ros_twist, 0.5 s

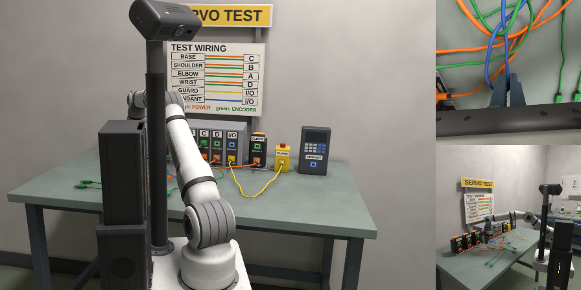R -209 654 100, -13 4 -99, -24 -97 -1, 5. Base. Camera -16 -860 557, 11 96 -27, 99 -10 2

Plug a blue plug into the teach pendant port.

twist: {linear: {x: -0.048, y: 0.009, z: -0.003}, angular: {x: 0.00, y: 0.00, z: 0.00}}
gripper: {position: 0.007}
cmd_vel: {linear: {x: 0.000, y: 0.000}, angular: {z: 0.000}}
